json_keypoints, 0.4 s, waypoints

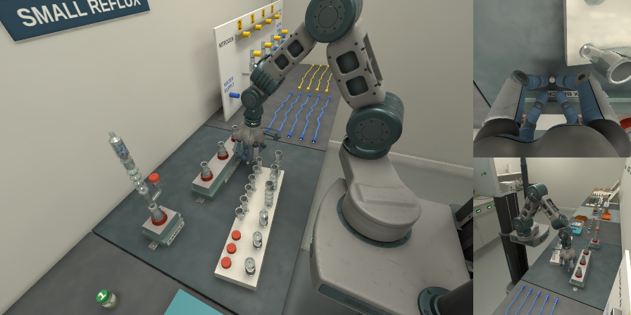R 473 -188 48, 12 0 -99, 70 71 9, 25, tips 0 -23 157, 22 0 157, 0 22 157, -22 0 158. Base. Camera 193 390 604, 38 -65 -66, -89 -45 -7
{"arm": {"points": [458.4, -188.1, 166.6, 457.2, -204.2, 45.6, 488.8, -171.7, 49.5], "thumb": [0.0, -22.5, 157.2], "index": [22.4, 0.0, 157.5], "middle": [0.0, 21.9, 157.1], "ring": [-22.3, 0.0, 157.7]}, "base": [0.0, 0.0, 0.000]}

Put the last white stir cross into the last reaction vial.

{"arm": {"points": [458.2, -188.4, 164.7, 456.9, -204.5, 43.6, 488.5, -172.1, 47.5], "thumb": [0.0, -22.1, 157.2], "index": [22.5, 0.0, 157.4], "middle": [0.0, 22.1, 157.1], "ring": [-22.4, 0.0, 157.6]}}
